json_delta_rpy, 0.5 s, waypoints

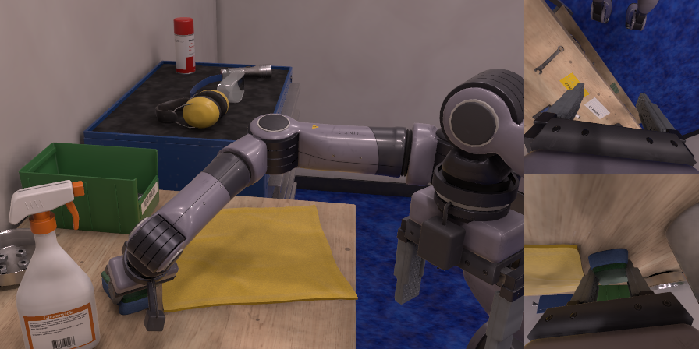R 513 -509 28, -7 -63 -77, 99 -11 1, 47. L 404 0 255, 0 0 -100, 0 100 0, 94. Camera 828 255 629, -54 -72 -44, -80 60 1

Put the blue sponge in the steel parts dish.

{"right": {"position": {"x": -0.1, "y": 0.1, "z": 33.0}, "rotation": {"roll": 0.1, "pitch": 0.1, "yaw": 0.0}, "grip": 0.49}, "left": {"position": {"x": 0.2, "y": 0.0, "z": 0.0}}}
